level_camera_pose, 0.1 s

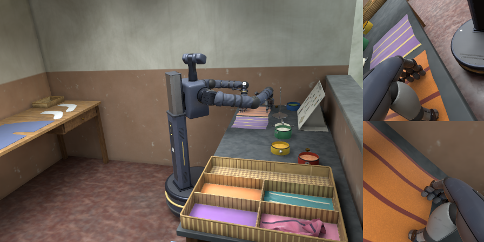R 677 836 2397, 0 100 1, 31 -1 95, 70, tips 15 4 124, 21 89 126, 4 89 125, -12 90 121, -28 91 109. L 468 836 2452, 0 100 -2, 32 2 95, 70, tips 15 -4 124, 21 -89 125, 4 -89 125, -13 -90 122, -27 -91 109. Base. Camera 1630, -3 34 94, 100 8 0
R669709849500600501531499595070t500500500i500500500m500500500r500500500l500500500 L617709863500600498532502595070t500500500i500500500m500500500r500500500l500500500 B500500500

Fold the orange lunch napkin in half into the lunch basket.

R669709849500600501531499595051t500505500i500497500m500496500r500495500l500495501 L617709863499600498532502595060t500495500i500506500m500504500r500504500l500504501
